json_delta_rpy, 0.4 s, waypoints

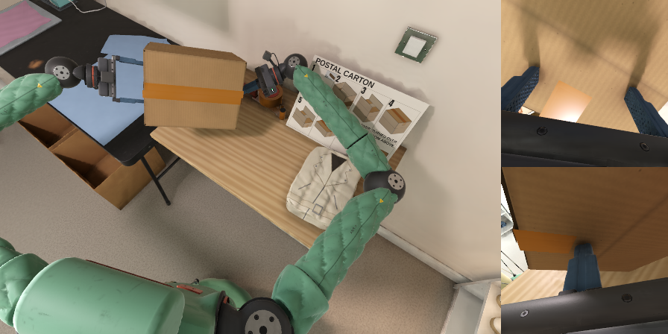R 827 -112 999, -29 90 -33, 95 31 0, 0. L 744 209 1097, 31 -86 -41, 76 -3 64, 109. Camera 118 -226 1703, 48 6 -87, 9 -100 -2

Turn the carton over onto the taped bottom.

{"right": {"position": {"x": -8.8, "y": 7.3, "z": -15.1}, "rotation": {"roll": 1.7, "pitch": 0.8, "yaw": 1.1}}, "left": {"position": {"x": -30.0, "y": -32.2, "z": 17.1}, "rotation": {"roll": 8.7, "pitch": -18.9, "yaw": -11.4}}}
